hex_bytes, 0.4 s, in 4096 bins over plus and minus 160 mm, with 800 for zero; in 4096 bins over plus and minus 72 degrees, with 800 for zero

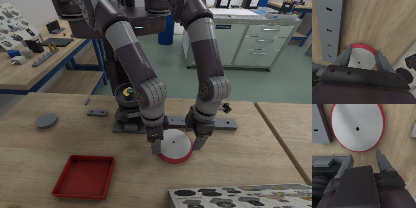R 4 452 289, 6 100 1, 13 0 -99, 70. L 144 451 304, -6 100 -1, 12 0 -99, 71. Base. Camera 499, 1 68 73, 100 -2 0

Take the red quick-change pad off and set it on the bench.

7987DB82C7FA7CB82540F8837FA83180083981E402800800800
